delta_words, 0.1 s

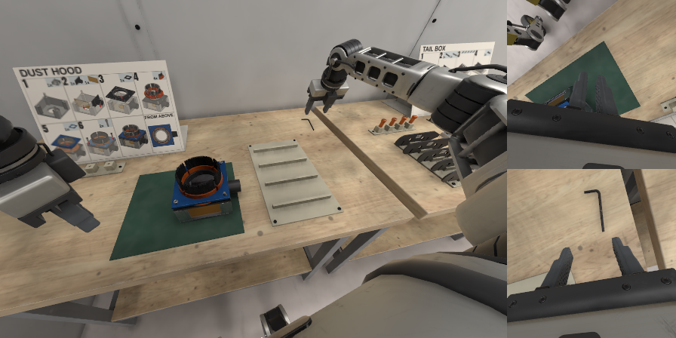R 238 294 610, -1 91 41, 99 -3 10, 60. L -275 253 136, 0 100 0, -82 0 57, 14. Base. Head -22 45. Camera 401, 0 71 71, 100 0 0

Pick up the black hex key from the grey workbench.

R right 16 down 16 away 42 tipaway 4 cw 3 tipleft 2 L right 0 B500500500 E501500
